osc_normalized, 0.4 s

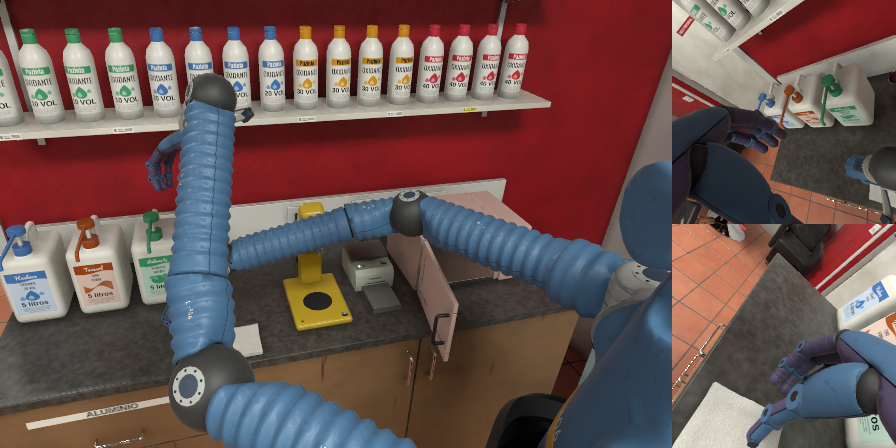R 967 -90 935, 0 0 -100, 84 55 0, 46, tips 15 11 144, 23 72 142, 6 72 142, -10 73 137. L 874 -70 1377, 0 0 -100, -100 0 0, 116, tips 15 27 139, 23 -111 142, 6 -111 142, -10 -112 137. Camera 176 569 1821, 42 -76 -50, -87 -49 3

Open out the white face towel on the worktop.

[-0.109, -0.036, 0.049, -0.002, 0.007, -0.441, 0.21, 0.000, 0.000, 0.000, 0.000, 0.000, 0.000, 0.000, 0.000, 0.000, 0.000, 0.000, 0.000, 0.000, -0.001, 0.000, 0.000, 0.000, 0.000, -1.00, 0.000, 0.000, 0.000, 0.000, 0.000, 0.000, 0.000, 0.000, 0.000, 0.000, 0.000, 0.000]
